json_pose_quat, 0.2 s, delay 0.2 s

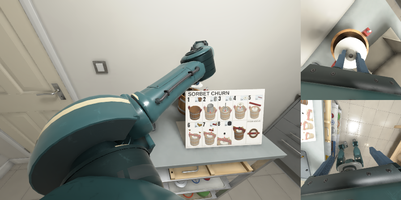R 337 -104 376, 0 0 -100, 0 -100 0, 110. L 616 481 238, 20 2 -98, 12 -99 0, 31. Base. Head 62 35. Camera 71 78 513, 39 73 -57, 88 -47 0
{"right": {"position": [0.337, -0.104, 0.376], "rotation": [0.001, -1.000, 0.000, 0.000], "gripper": 0.110}, "left": {"position": [0.616, 0.481, 0.238], "rotation": [0.004, -0.993, -0.059, -0.099], "gripper": 0.031}, "base": [0.000, 0.000, 0.000], "head": [1.084, 0.602]}

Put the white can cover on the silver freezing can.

{"left": {"position": [0.616, 0.480, 0.213], "rotation": [0.003, -0.993, -0.059, -0.099], "gripper": 0.000}}
